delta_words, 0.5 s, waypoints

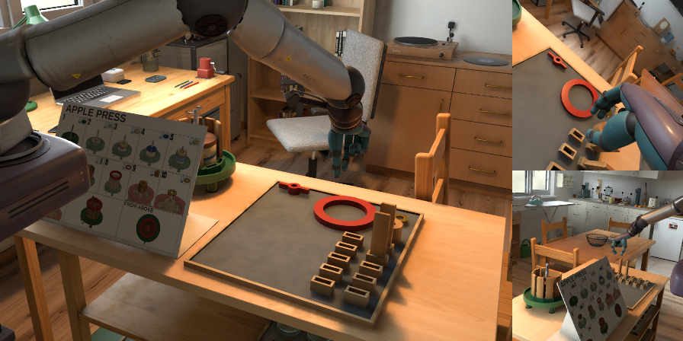R 182 448 1006, 0 100 0, 35 0 94, 24, tips 15 27 125, 24 67 125, 6 66 125, -10 41 66, -21 39 60. Base. Camera 651, 0 41 91, 100 -1 0

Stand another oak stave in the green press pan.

R right 86 down 31 near 75 cw 6 open 1t500499500i500500500m500500500r500500500l500500499 B500500500
